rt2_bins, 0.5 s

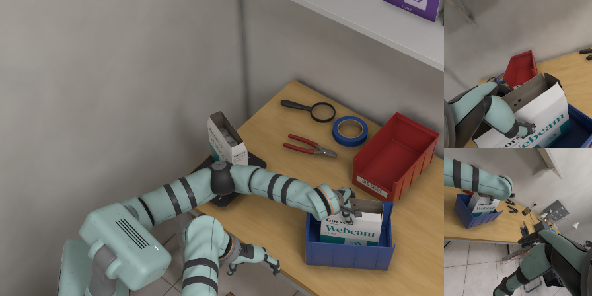R 466 41 331, 0 0 -100, 100 0 0, 81, tips 13 -10 103, 18 89 104, 3 89 105. L 744 285 165, 33 -10 -94, -29 -96 0, 48, tips 13 -11 105, 18 -72 106, 4 -72 105. Camera 445 -734 1674, -2 65 -76, 100 -6 -7

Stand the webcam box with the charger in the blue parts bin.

0 128 128 128 128 128 128 0 128 128 128 128 128 128 128 128 128 128 128 126 128 128 128 99 127 151 133 128 114 130 129 119 129
